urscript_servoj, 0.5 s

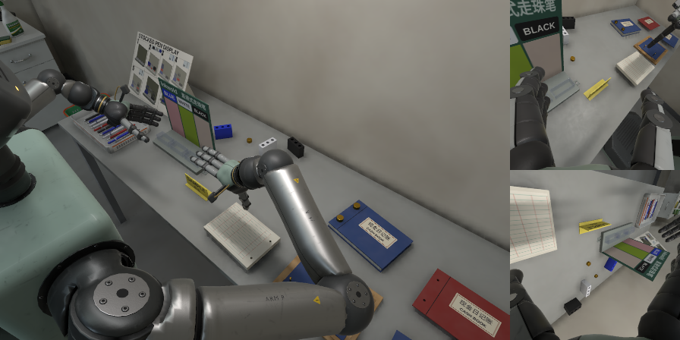R joints 65 33 -66 115 -62 -6 62, 462 75 204, 5 71 -70, -18 70 69, 126, tips 0 -102 125, 23 102 129, 0 102 129, -23 102 129. L joints -40 59 55 117 -67 25 153, 431 402 240, 55 -66 -52, -67 -71 20, 126, tips 0 76 145, 23 -74 147, 0 -74 147, -23 -74 147. Torso joints 730. Base. Camera 102 -483 900, 47 53 -71, 73 -69 -4
servoj([1.1327, 0.5840, -1.1476, 2.0101, -1.0864, -0.0982, 1.0799]) # right
rq_move(0) # right
set_thumb([0.000, -0.102, 0.125]) # right
set_index([0.023, 0.102, 0.129]) # right
set_middle([0.000, 0.102, 0.129]) # right
set_ring([-0.023, 0.102, 0.129]) # right
servoj([-0.6982, 1.0251, 0.9644, 2.0367, -1.1752, 0.4432, 2.6702]) # left
rq_move(0) # left
set_thumb([0.000, 0.076, 0.145]) # left
set_index([0.023, -0.074, 0.147]) # left
set_middle([0.000, -0.074, 0.147]) # left
set_ring([-0.023, -0.074, 0.147]) # left
set_torso([0.730])
set_base([0.000, 0.000, 0.0000])

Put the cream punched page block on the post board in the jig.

servoj([1.4878, 0.3704, -1.5811, 1.9132, -1.1179, 0.0314, 0.5593]) # right
set_thumb([0.000, -0.103, 0.125]) # right
set_index([0.023, 0.103, 0.128]) # right
set_middle([0.000, 0.103, 0.128]) # right
set_ring([-0.023, 0.103, 0.128]) # right
servoj([-0.6980, 1.0243, 0.9647, 2.0386, -1.1751, 0.4427, 2.6709]) # left
set_base([0.000, 0.000, 0.0001])
